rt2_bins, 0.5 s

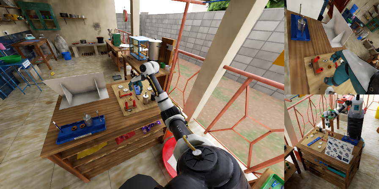R 560 -417 1007, 0 1 -100, 88 48 0, 62, tips 15 8 124, 23 85 126, 6 85 125, -10 40 66, -21 39 60. Base. Head -40 36. Camera 86 -62 1432, 59 -52 -62, -64 -76 3

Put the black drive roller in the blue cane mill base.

0 114 35 125 127 128 100 90 128 128 128 128 128 128 128 128 128 128 128 128 128 128 128 128 128 128 128 128
